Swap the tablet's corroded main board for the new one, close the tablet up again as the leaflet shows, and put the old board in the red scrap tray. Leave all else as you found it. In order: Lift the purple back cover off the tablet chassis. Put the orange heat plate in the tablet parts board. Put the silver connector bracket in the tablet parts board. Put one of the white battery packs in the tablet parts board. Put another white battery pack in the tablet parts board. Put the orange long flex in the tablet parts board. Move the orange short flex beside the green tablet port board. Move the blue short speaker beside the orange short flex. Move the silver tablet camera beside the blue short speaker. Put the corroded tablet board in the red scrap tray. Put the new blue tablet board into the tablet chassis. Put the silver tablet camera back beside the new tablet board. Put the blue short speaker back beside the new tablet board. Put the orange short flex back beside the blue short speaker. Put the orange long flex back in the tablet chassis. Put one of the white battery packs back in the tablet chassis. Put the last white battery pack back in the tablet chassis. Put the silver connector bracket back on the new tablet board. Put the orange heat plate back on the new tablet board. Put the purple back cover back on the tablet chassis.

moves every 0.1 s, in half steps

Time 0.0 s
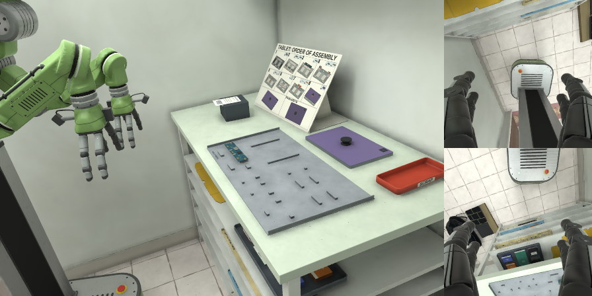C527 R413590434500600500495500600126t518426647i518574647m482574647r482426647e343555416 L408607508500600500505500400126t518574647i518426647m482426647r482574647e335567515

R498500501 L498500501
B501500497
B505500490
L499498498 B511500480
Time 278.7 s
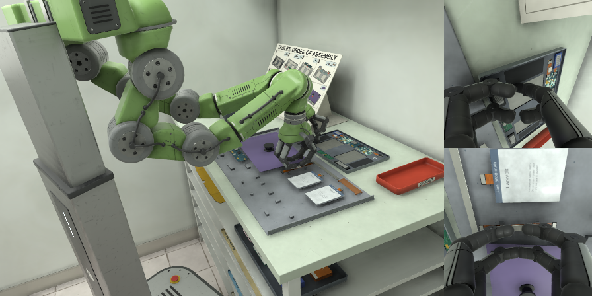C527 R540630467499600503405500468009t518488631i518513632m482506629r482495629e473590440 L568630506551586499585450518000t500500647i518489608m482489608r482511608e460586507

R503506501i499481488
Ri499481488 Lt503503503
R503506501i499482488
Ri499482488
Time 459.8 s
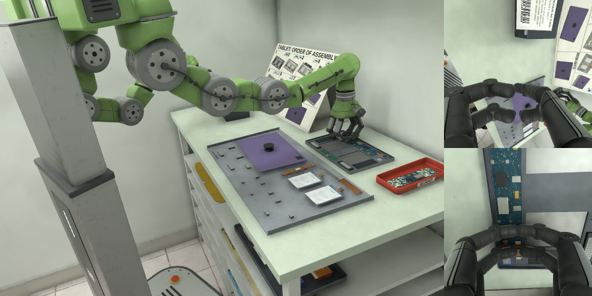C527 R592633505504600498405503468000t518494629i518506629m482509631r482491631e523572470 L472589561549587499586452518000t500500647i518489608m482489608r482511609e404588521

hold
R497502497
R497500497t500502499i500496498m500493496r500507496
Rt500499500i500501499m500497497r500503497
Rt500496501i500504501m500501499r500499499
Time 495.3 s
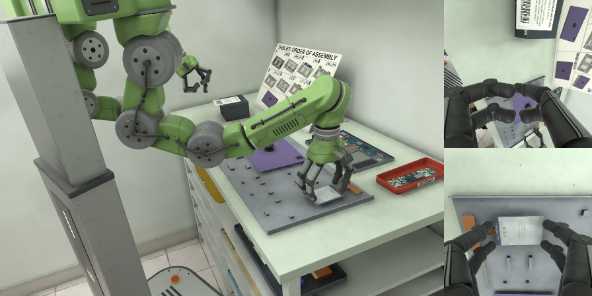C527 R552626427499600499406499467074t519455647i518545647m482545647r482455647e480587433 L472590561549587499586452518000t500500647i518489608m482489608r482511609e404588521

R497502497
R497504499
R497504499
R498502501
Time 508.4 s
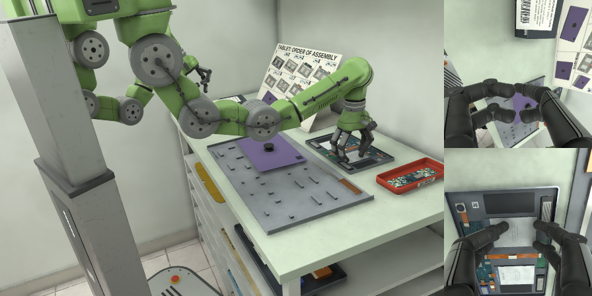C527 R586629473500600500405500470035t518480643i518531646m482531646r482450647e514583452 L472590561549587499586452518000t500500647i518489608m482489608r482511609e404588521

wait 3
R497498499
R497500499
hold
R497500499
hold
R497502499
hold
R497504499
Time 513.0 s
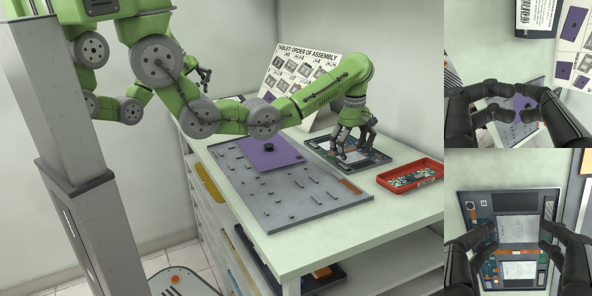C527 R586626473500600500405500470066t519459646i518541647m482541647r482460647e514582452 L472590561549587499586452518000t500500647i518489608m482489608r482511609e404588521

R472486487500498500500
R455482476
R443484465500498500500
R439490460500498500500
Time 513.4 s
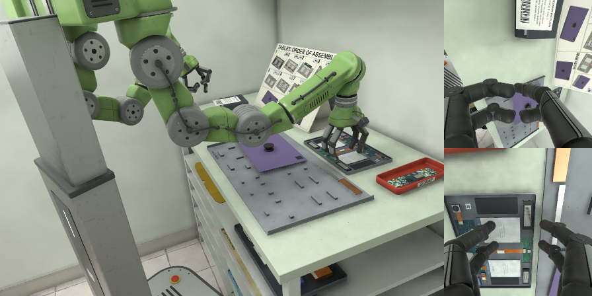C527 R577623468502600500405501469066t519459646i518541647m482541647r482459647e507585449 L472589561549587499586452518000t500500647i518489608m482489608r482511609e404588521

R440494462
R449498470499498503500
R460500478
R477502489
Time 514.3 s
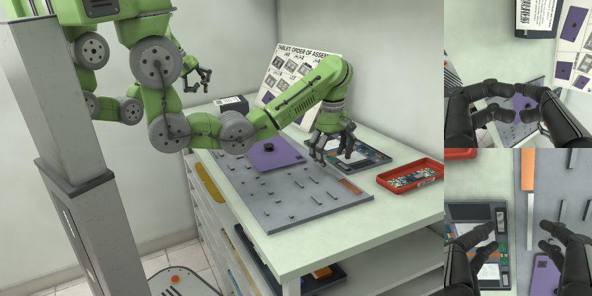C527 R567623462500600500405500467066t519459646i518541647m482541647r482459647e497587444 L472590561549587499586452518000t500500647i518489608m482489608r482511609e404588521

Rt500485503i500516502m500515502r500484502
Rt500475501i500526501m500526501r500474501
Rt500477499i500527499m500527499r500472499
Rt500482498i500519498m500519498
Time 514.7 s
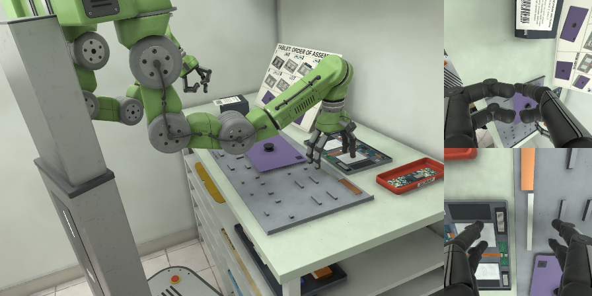C527 R567623462500600500405500467113t519435648i518565649m482565648r482435648e497586444 L472590561549587499586452518000t500500647i518489608m482489608r482511609e404588521

hold
Rt500496499i500503499
hold
Rt500505500i500497500m500498500r500502500
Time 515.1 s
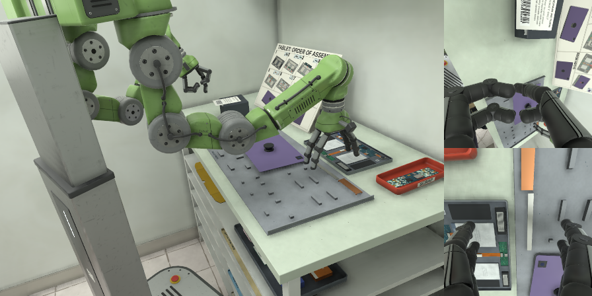C527 R567623462500600500405500467126t519427647i518574647m482574647r482426647e497586444 L472589561549587499586452518000t500500647i518489608m482489608r482511609e404588521

R496496499t500511500i500492500m500492500r500508500
R493496498t500512500i500489500m500489500r500511500
R490498497t500509499i500489499m500489499r500510499
R490500495t500506499i500490499m500490499r500510499
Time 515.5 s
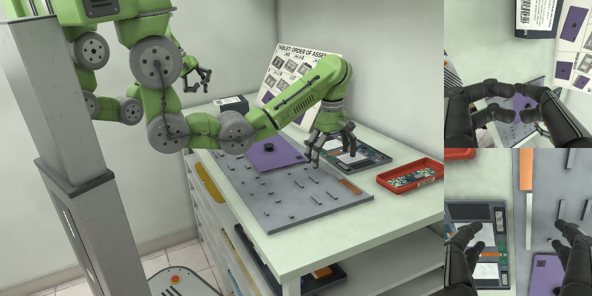C527 R566623462501600500405500467107t519439647i518562647m482562647r482437647e496586444 L472590561549587499586452518000t500500647i518489608m482489608r482511609e404588521

R490500495t500505500i500489500m500489500r500511500
R490500495t500505500i500488500m500488500r500512500
R488504496t500506500i500488500m500487500r500512500
R487506494t500507500i500488496m500488496r500512497
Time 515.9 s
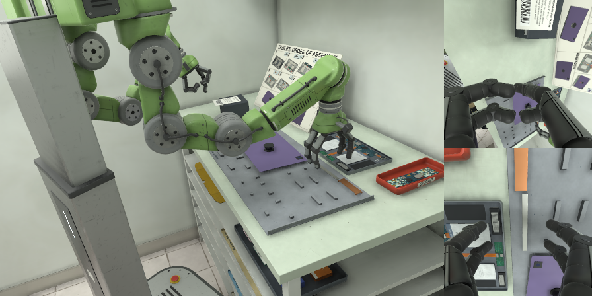C527 R564623461501600500405500467087t519446647i518549647m482549647r482451647e494587444 L472590561549587499586452518000t500500647i518489608m482489608r482511609e404588521

R489506493t500507500i500488490m500488490r500512491
R490508495t500508500i500487485m500487485r500513486
R490510495t500508497i500489488m500489488r500511487
R490510497t500509493i500489493m500489493r500510492
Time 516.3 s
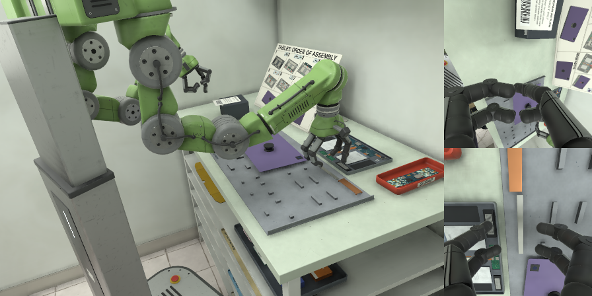C527 R562625460500600500405500467060t519456646i518532633m482532633r482467634e492589443 L472590561549587499586452518000t500500647i518489608m482489608r482511609e404588521

R492510496t500509489i500490498m500490498r500510497
R495512498t500512487i500489499m500489499r500510499
R495512498t500511491i500488500m500488500r500512500
R495512498t500509495i500495500m500495500r500511500
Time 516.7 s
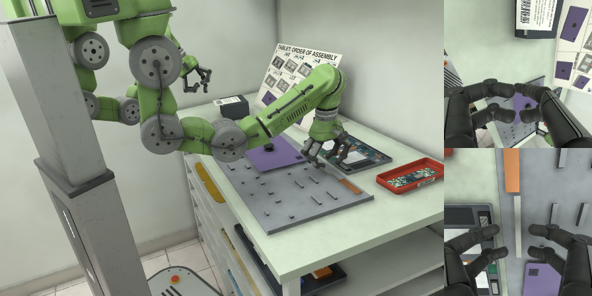C527 R562628460500600500405500467034t518470632i518520631m482520631r482479631e491591443 L472590561549587499586452518000t500500647i518489608m482489608r482511609e404588521

R496510499t500506499i500495500m500495500r500505500
R497510499t500505500i500496500m500496500r500504500
R497506499t500506500
R497506499t500507500
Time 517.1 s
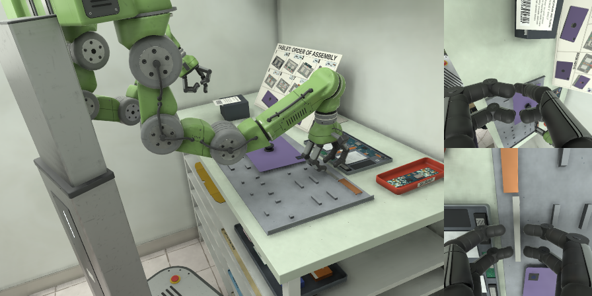C527 R561630459500600500405500467021t519477631i518515631m482514631r482486631e491592442 L472590561549587499586452518000t500500647i518489608m482489608r482511609e404588521

Rt500507500
Rt500506500
Rt500501499i500499499m500499499r500501499
Rt500502498i500496498m500496498r500504498
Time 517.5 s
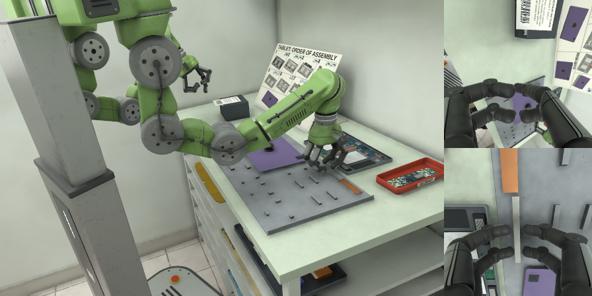C527 R561631459500600500405500467013t519484631i518514631m482513631r482486631e490593442 L472590561549587499586452518000t500500647i518489608m482489608r482511609e404588521

Rt500502500i500500499m500500499r500500499
Ri500501500m500501500r500499500
Ri500502501m500502501r500498501
Rt500501500
R500500500
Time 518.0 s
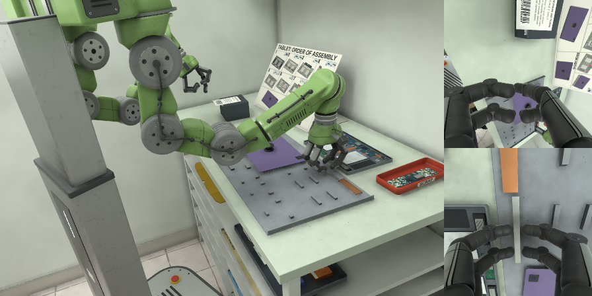C527 R561631459500600500405500467011t519486631i518513630m482513630r482487630e490593442 L472590561549587499586452518000t500500647i518489608m482489608r482511609e404588521

R500504500502498499500
R500506500
R499506498
R499506498
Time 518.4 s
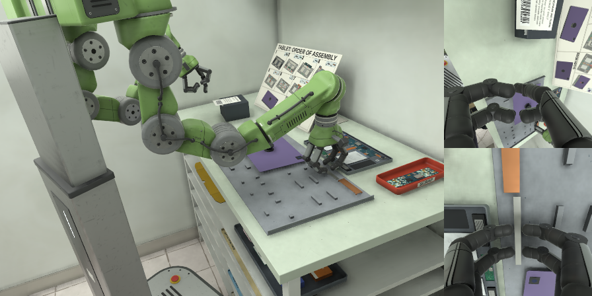C527 R562632460500600500406501467011t519487631i518513630m482513630r482486631e491594442 L472590561549587499586452518000t500500647i518489608m482489608r482511609e404588521

R497506499
R498504501
R498502501
R498502501
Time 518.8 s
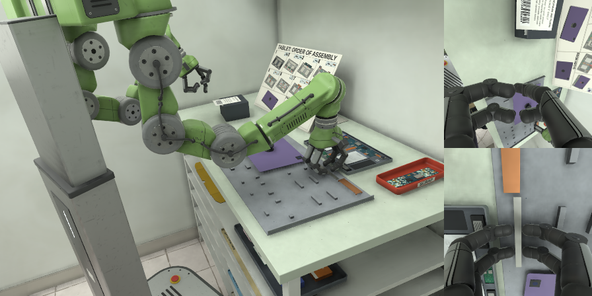C527 R562633460501600500406501467011t519487631i518513630m482513630r482486631e490594442 L472590561549587499586452518000t500500647i518489608m482489608r482511609e404588521

hold
hold
hold
Rt500505500i500495500m500495500r500505500
hold
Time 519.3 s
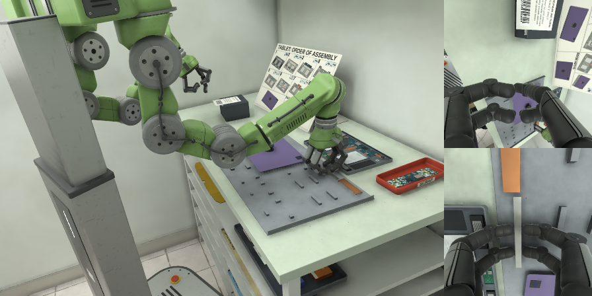C527 R562634460501600500406501467006t519489631i518512631m482511631r482488631e490595442 L472590561549587499586452518000t500500647i518489608m482489608r482511609e404588521

Rt500505500i500495500m500495500r500505500
Rt500499500i500499500m500498500r500505500
Rt500501498i500497498m500497498r500503498
Rt500503497i500494496m500494496r500506496
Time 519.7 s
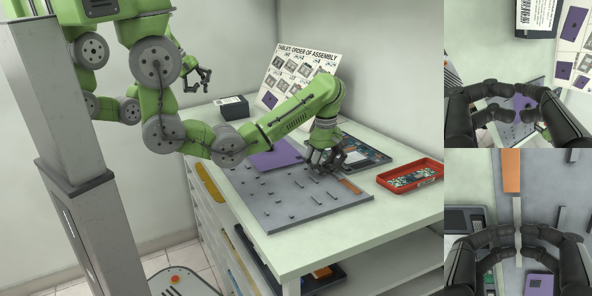C527 R562634460501600500406501467004t519490631i518510631m482510631r482490632e490595442 L472590561549587499586452518000t500500647i518489608m482489608r482511609e404588521

Rt500505497i500491495m500491495r500509494
Rt500505497m500491495
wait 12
R497492499
R498484501
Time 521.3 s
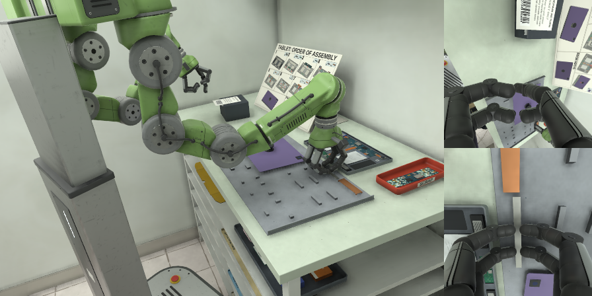C527 R562633460501600500406501467004t519490631i518510631m482510631r482490631e490594442 L472590561549587499586452518000t500500647i518489608m482489608r482511609e404588521

R503474503
R510468509
R525476521
R538490535500502500500
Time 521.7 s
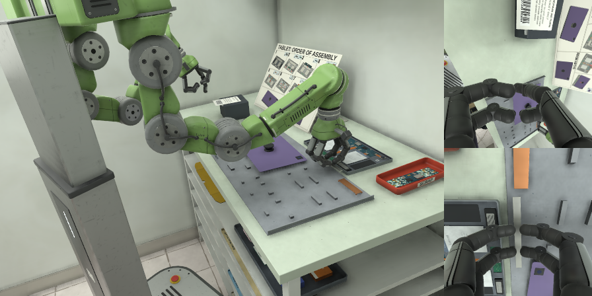C527 R565628463500600500406501467004t519490631i518510631m482510631r482490631e494591444 L472589561549587499586452518000t500500647i518489608m482489608r482511609e404588521

R547496542
R549496546
R549496546501502497500
R546498545
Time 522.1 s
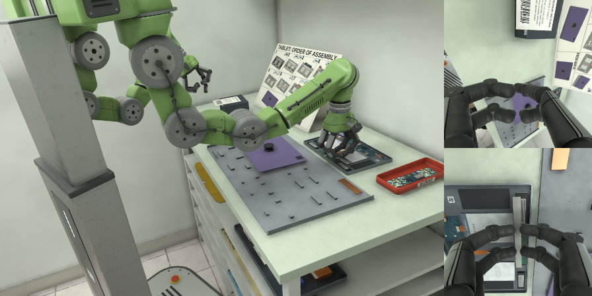C527 R576628472500600500405500468004t519490631i518510631m482510631r482490631e504588449 L473590561549587499586452518000t500500647i518489608m482489608r482511609e404588521

R546496545
R546496545501502496500
R548496544
R545500543503502497500
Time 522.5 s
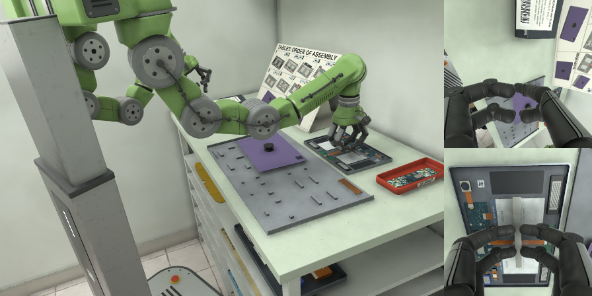C527 R586628481501600500405501469004t519490631i518510631m482510631r482490631e514583455 L472589561549587499586452518000t500500647i518489608m482489608r482511609e404588521

R546498545
R545500543
R536506536501502496500
R524514525
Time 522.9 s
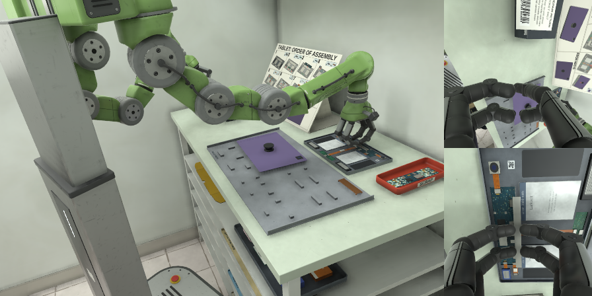C527 R594629489501600500405501470004t519490631i518510631m482510631r482490631e522576460 L473590561549587499586452518000t500500647i518489608m482489608r482511609e404588521

R511516513
R503512503
R497508499
hold
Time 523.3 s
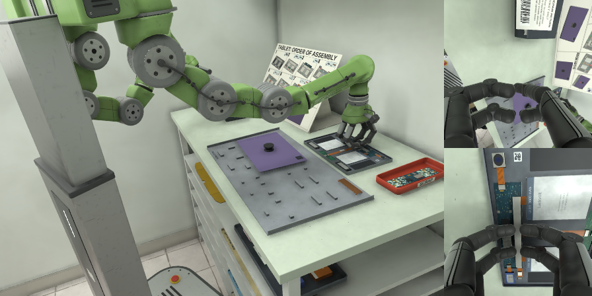C527 R596632491502600501405502470004t519490631i518510631m482510631r482490631e523575461 L472589561549587499586452518000t500500647i518489608m482489608r482511609e404588521

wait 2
R497498499
R497500497
R497500497502498499500
R497500497
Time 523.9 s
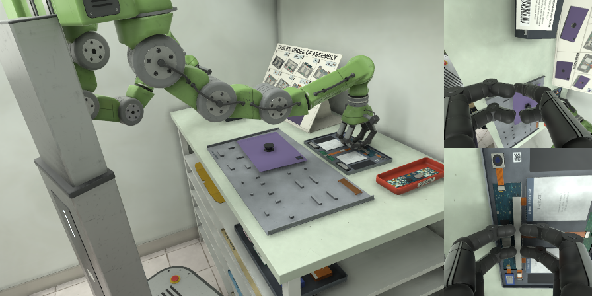C527 R596632490503600501405503470004t519490631i518510631m482510631r482490631e523576461 L472590561549587499586452518000t500500647i518489608m482489608r482511609e404588521

R497500497
R497500499
R497500499
R497500499
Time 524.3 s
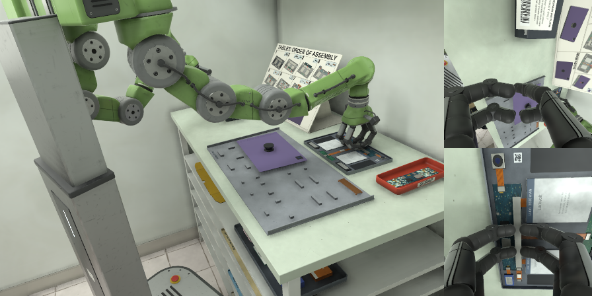C527 R596633490503600502405503469004t519490631i518510631m482510631r482490631e523576460 L472590561549587499586452518000t500500647i518489608m482489608r482511609e404588521

hold
hold
hold
Ri500491494r500508495
hold
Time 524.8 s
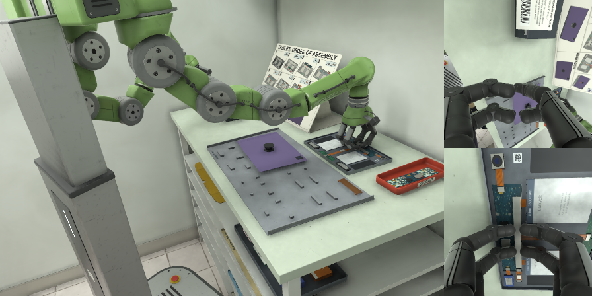C527 R596633490503600502405503469004t519490631i518510631m482510631r482490631e523576460 L472590561549587499586452518000t500500647i518489608m482489608r482511609e404588521

R498498501
hold
R498500501
hold
R497500499
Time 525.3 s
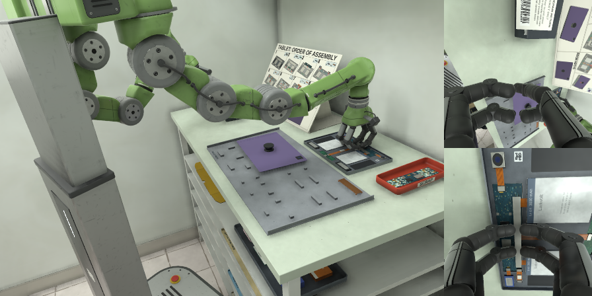C527 R596633490503600502405503469004t519490631i518510631m482510631r482490631e523576460 L472590561549587499586452518000t500500647i518489608m482489608r482511609e404588521

R497500499
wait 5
R497500499
R496502499
hold
R496504499
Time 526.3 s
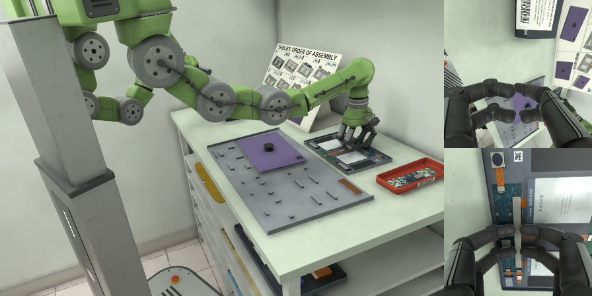C527 R596634490503600502405503469004t519490631i518510631m482510631r482489631e523576460 L472589561549587499586452518000t500500647i518489608m482489608r482511609e404588521

hold
R497504499
hold
R497506499
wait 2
R497504499t500503498i500495498m500496498r500504498
R497502499t500501500i500499500m500499500r500501500
R497500499t500499500i500501500m500501500r500499500
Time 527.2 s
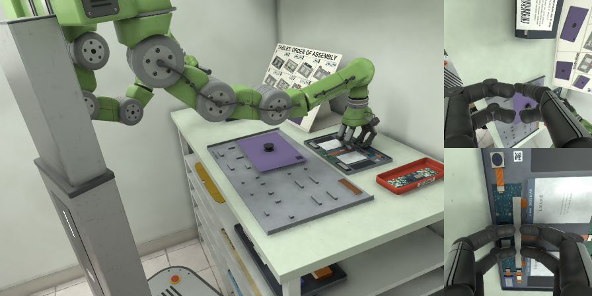C527 R596634490503600502405503469004t519490631i518510631m482510631r482489631e523576460 L472590561549587499586452518000t500500647i518489608m482489608r482511609e404588521

R497498499
hold
R496496499
R496494499
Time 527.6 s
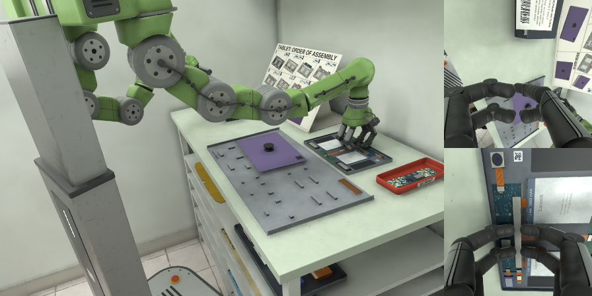C527 R596634490503600502405503469006t519489631i518511630m482511631r482489631e523576460 L473590561549587499586452518000t500500647i518489608m482489608r482511609e404588521

R497494499
R497492499
R497492499m500501500
R497490499
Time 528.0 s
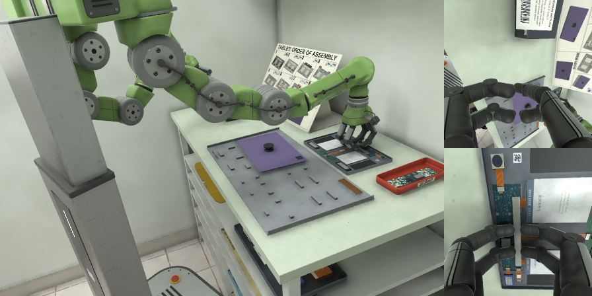C527 R596633490503600502405503469006t519489631i518511631m482511631r482489631e523576460 L472589561549587499586452518000t500500647i518489608m482489608r482511609e404588521

R497488499
hold
hold
hold
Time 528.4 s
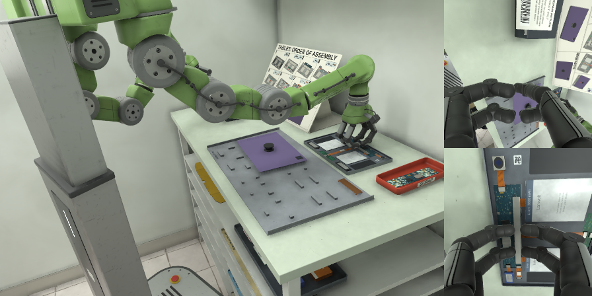C527 R596631490503600502405503469006t519489630i518511631m482512631r482489631e523576460 L472589561549587499586452518000t500500647i518489608m482489608r482511609e404588521

R496496499
R496494499
R496490495
R495486493
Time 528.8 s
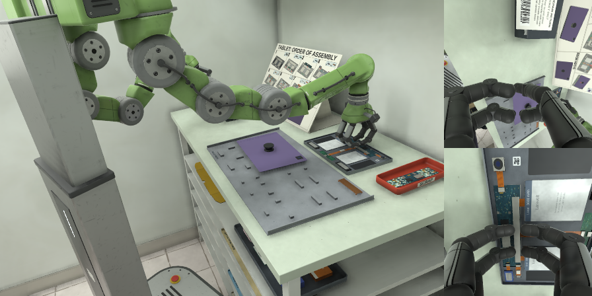C527 R595630489503600502405503469006t519489630i518511631m482512631r482489631e523576460 L472590561549587499586452518000t500500647i518489608m482489608r482511609e404588521

R494484489
R493482488500502500500
R491478482500512500500
R488474479500524500500
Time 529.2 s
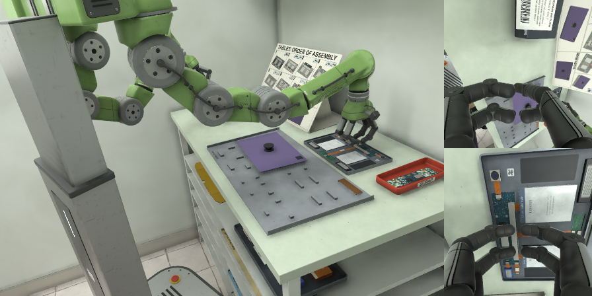C527 R594627487503600502403503475006t519489630i518511631m482512631r482489631e522576459 L472590561549587499586452518000t500500647i518489608m482489608r482511609e404588521

R486476473500532500500
R485482469501534502500
R486488467501536502500
R486492467501536502500
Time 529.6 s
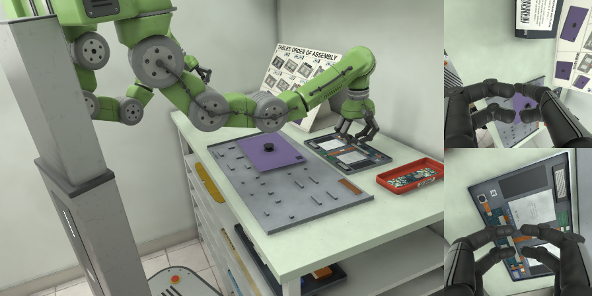C527 R592623481503600502400503499006t519489630i518511631m482512631r482489631e519579456 L472589561549587499586452518000t500500647i518489608m482489608r482511609e404588521

R485494465501536502500
R485496465501536502500
R485496465501536502500
R485496465501536502500
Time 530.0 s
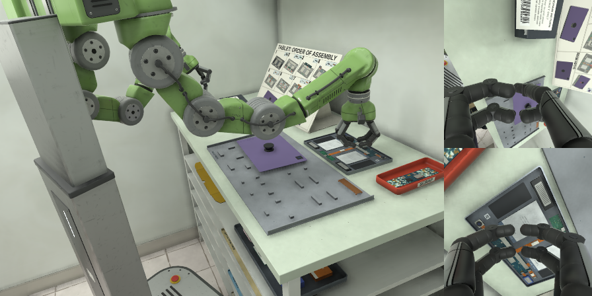C527 R589623473503600502403502525006t519489630i518511631m482512631r482489631e517582452 L472590561549587499586452518000t500500647i518489608m482489608r482511609e404588521

R485496465501536502500
R485494465501536502500
R487494464501536502500
R485496465501536502500
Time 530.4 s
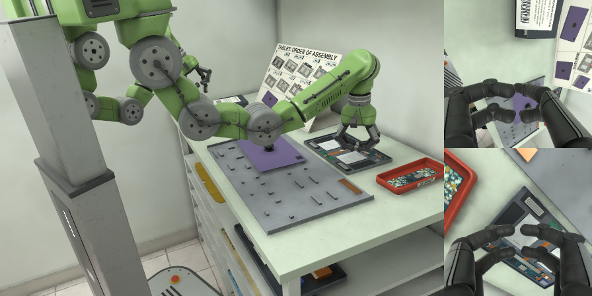C527 R587622466502600502413501549006t519489630i518511631m482512631r482489631e515584448 L472589561549587499586452518000t500500647i518489608m482489608r482511609e404588521

R485496465500536500500
R483496466500536500500
R485496465501534502500
R485496465501534502500
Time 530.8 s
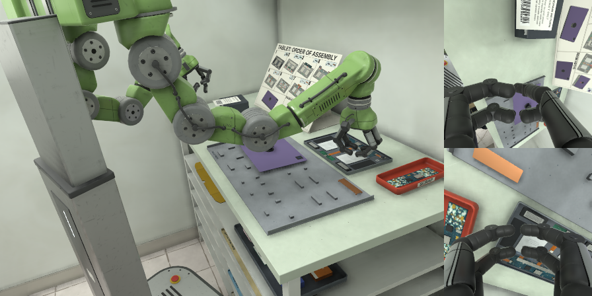C527 R584622459503600502428500570006t519489630i518511631m482512631r482489631e512586445 L472589561549587499586452518000t500500647i518489608m482489608r482511609e404588521

R485496465502536499500
R485496465502536499500
R487494464500534500500
R486494467501534502500
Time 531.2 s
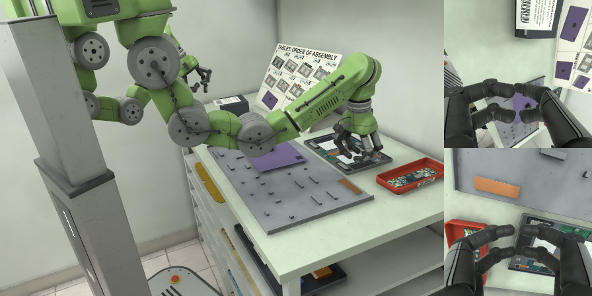C527 R582621452504600502448500586006t519489630i518511631m482512631r482489631e509588441 L472589561549587499586452518000t500500647i518489608m482489608r482511609e404588521

R487496471501530502500
R489498474500526500500
R491498480500520500500
R493498486500516500500
